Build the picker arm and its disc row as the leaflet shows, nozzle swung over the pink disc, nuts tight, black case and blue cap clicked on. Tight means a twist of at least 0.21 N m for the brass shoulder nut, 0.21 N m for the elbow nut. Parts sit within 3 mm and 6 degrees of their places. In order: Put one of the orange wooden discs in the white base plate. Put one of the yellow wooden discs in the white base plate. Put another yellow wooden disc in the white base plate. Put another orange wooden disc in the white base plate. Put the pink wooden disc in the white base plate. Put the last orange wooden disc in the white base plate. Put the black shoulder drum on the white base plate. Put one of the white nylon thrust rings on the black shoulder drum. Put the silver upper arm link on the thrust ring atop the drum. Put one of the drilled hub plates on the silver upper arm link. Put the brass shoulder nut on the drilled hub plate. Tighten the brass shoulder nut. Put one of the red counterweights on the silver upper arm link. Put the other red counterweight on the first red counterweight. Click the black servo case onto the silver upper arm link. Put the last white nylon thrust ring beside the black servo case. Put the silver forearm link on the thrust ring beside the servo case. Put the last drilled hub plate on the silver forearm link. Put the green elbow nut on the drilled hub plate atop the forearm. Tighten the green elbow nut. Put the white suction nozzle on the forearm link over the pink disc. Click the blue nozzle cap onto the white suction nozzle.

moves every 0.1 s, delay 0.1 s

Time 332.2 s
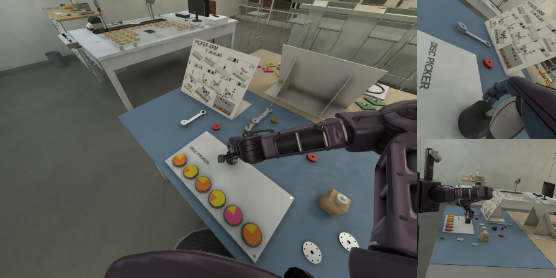C550 R522613325503600501489500599057t512504605i520574606m505574606r491535551l482533547e585542292

R499500500t500501500l500500501
Rr500499503
Rl500500501
R499500499l500500501
Rl500500501
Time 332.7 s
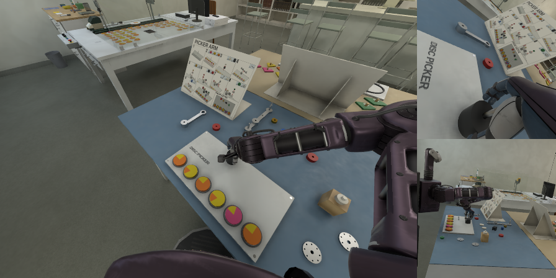C550 R522614325503600501489500599057t513505605i520574606m505574606r492533554l482533548e585542292

Rl501500501
R499492499l501500501
R499478499
R501463502l500500501e503471492
R505454505e505464487
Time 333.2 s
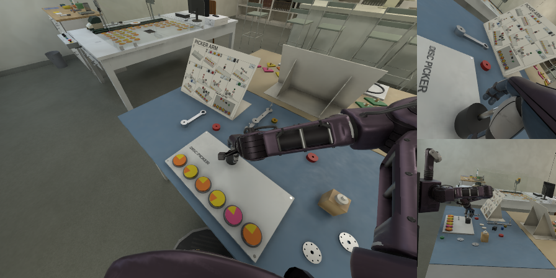C550 R522608325503600501489500599057t513505605i520574606m505574606r492533555l482533549e586540291

R513459513500498499500t500503500m500499500
R523476523500495500500t500509500i500498500m500496499r500501499l500500499
R531491531500492501500t500503500i500500499m500498500r500501500l501500500
R534500534500489501500t500498500i500499500m500500499r500500501
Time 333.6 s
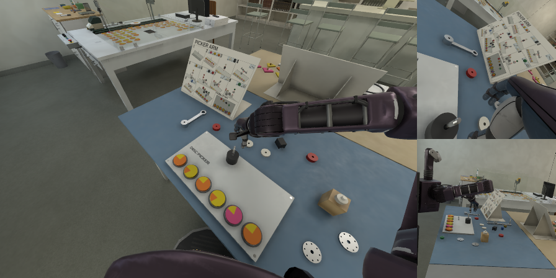C550 R530595332503600501484500599050t513510605i520573606m505572605r492534555l482533549e591529285

R532508532500488501500m500501500l500500501
R528519528500487500500m500501500
R521528520500487500500e504515500
R513531513500487501500e501515503
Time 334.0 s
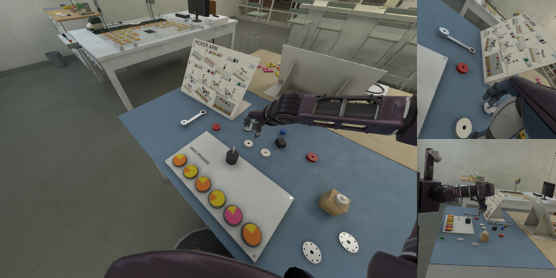C550 R542600345502600500467500595054t513506605i520573606m505573605r492534556l482533550e596533280

R506529506500488501500
R502525502500490500500
R500516500501493500500
R499507500
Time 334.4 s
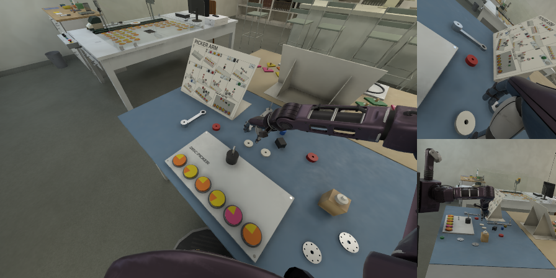C550 R544610347500600500454500589054t513506605i520573606m505573605r492534556l482533550e596539282

R499501499
hold
hold
R498510499
R497520498499500500500
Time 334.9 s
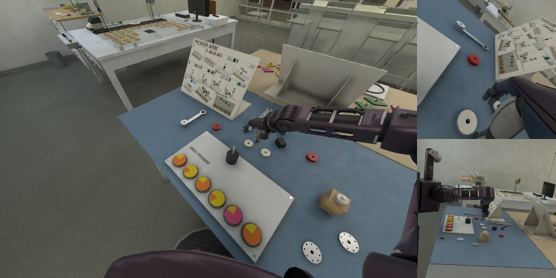C550 R544612347500600500452500588054t513506605i520573606m505573605r492534556l482533550e596540282

R498524498
R499520499t500505500i500497500m500495500
R499515500
R499509499i500497500m500495500
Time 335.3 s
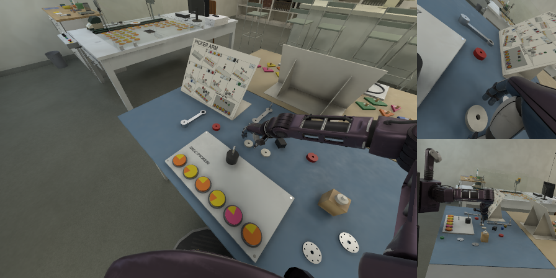C550 R544621347500600499452501587052t513507605i520572606m505572605r492534556l482533550e595545283

R499504499t500504500i500496500m500495500
Rt500504500i500496500m500495500
Rt500504500i500496500m500495500
Rt500504500i500495500m500495500
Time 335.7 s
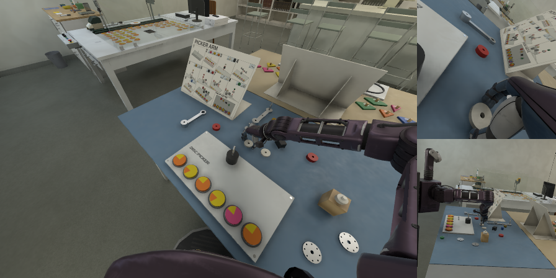C550 R544623347500600500452500588042t513512605i520569606m505565605r492534556l482533550e595547284

Rt500504500m500495500
Rt500499500i500494500m500499500
Ri500494500m500501500
Ri500493500
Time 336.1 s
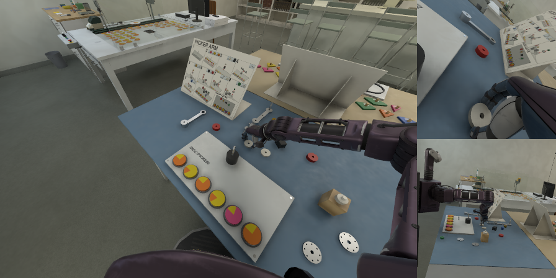C550 R544623347500600500452500588036t513514605i520564606m505562605r492534556l482533550e595547284

R499498500i500493500
R499495500i500492500
R499489500t500505499i499497499m500498499e500489499
R499485499t501514498i499496498m500495498r500500498l501500498
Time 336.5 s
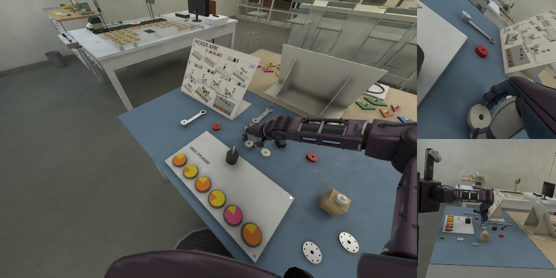C550 R544623347500600500452500588036t513512605i520559606m505563605r492534556l482533550e595547283

R498488499t502521496i499493497m500492497
Ri499490497m500493498r500500497
Ri498488497m500492498l500500498
Rt501512498i498491498m500495499r500500498
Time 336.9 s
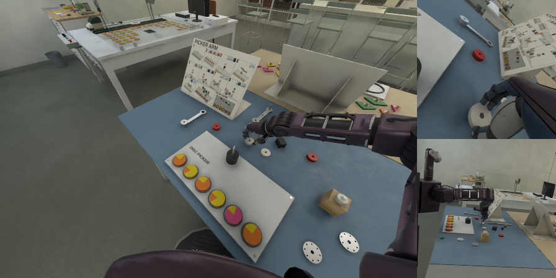C550 R544618347500600500452500588031t513516604i521560605m505560604r492534554l482533548e595543283

Rr500500498l500500498
R499493499500501500500r500500498l501500498
R499481499500503500500r500500498
R497466498501506500500r500500498l500501498
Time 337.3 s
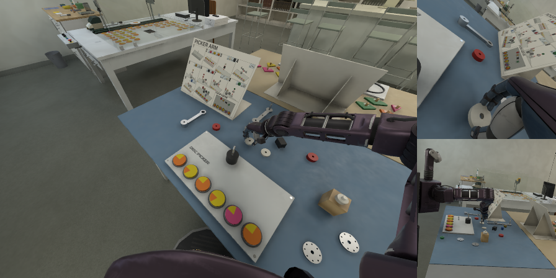C550 R544618347500600499452501588032t513515604i520559605m505560604r492533552l482533546e595543283

R495455495501509499500
R491450491500511499500t501514497i499491498r500501498l500500498e502472491
R485450485500511500500t501516497i499490498m500494499l500501498e499470492
R476459477500511500500t501518496i499489497e496473495
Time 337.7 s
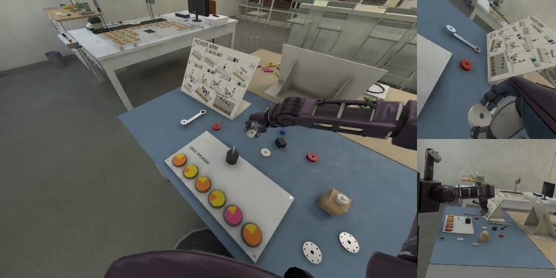C550 R543603346500600501460500592032t513515604i520559605m505560604r492533549l482534544e597534280

R468475469500511500500t502518496m500493498r500501499e492481501
R464489465499511500500e487487508
R465498466499510500500e484492513
R471504472500509500500e483496515
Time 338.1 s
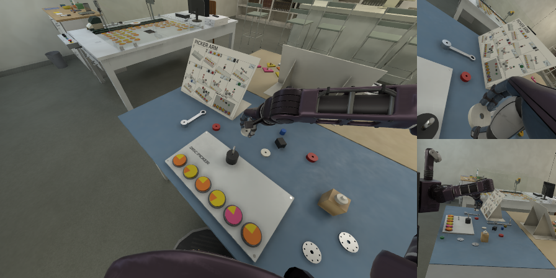C550 R531590334500600500478500597031t512515604i521559605m505560605r492535548l482535543e594526280

R479509480500507500500r499501499
R487509488500505500500
R494505494
Rt502513498i499492499m500496499r500501500
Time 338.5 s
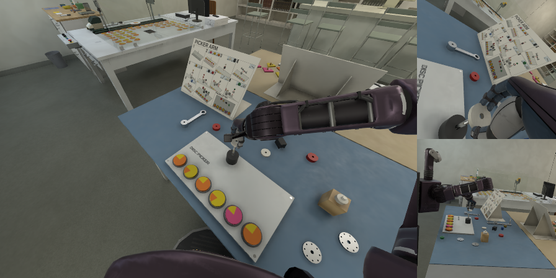C550 R523592326500600501487499599031t512515604i521559605m505560605r491535547l482535543e588526285

hold
hold
R498505500500500498500i498491498
R498509500501500496500
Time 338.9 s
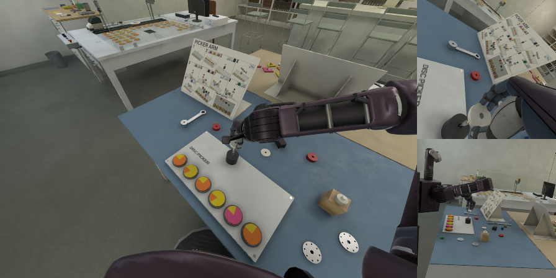C550 R523593325500600501489499599032t513515604i521559606m505560605r491536547l482535543e588526286

R498510500
R499509500
R499507499
R499504499
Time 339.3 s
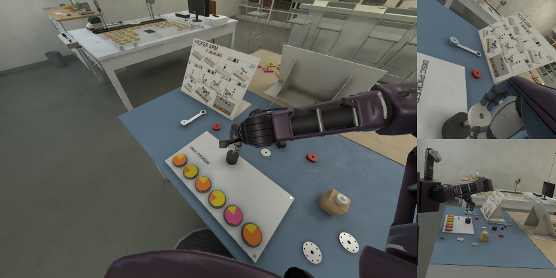C550 R523596325504600501489499599032t513515604i520559606m505560605r491536547l482535543e586528288

R498503499
R499502500
R499501500
hold
